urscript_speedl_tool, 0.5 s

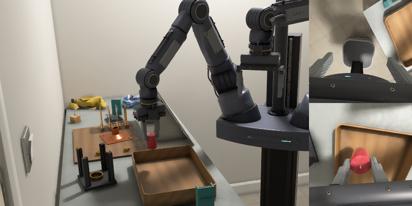R -44 558 1391, 0 100 1, 92 0 39, 39. L 307 346 1175, 0 100 0, -91 0 42, 110. Base. Camera 700, -2 30 96, 100 6 0

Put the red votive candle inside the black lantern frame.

speedl(in_tool([0.008, -0.199, -0.098, 0.00, 0.00, 0.00]), a=5) # right
rq_move(188) # right
speedl(in_tool([0.000, 0.000, 0.000, 0.00, 0.00, 0.00]), a=5) # left
rq_move(0) # left
set_base([0.000, 0.000, 0.000])
